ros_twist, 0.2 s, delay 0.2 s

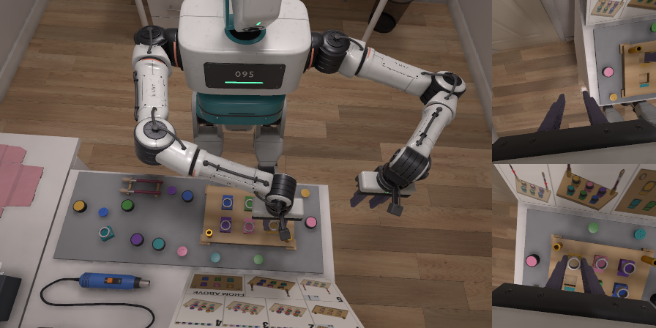R 466 94 67, 6 5 -100, -6 -100 -6, 33. L 415 350 131, 0 0 -100, -6 -100 0, 45. Base. Camera 706 -34 989, -43 5 -90, 2 100 5

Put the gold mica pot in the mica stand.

right_twist: {linear: {x: -0.001, y: -0.002, z: -0.001}, angular: {x: 0.00, y: 0.00, z: 0.00}}
right_gripper: {position: 0.024}
left_twist: {linear: {x: 0.000, y: 0.000, z: 0.000}, angular: {x: 0.00, y: 0.00, z: 0.00}}
left_gripper: {position: 0.044}
cmd_vel: {linear: {x: 0.000, y: 0.000}, angular: {z: 0.00}}
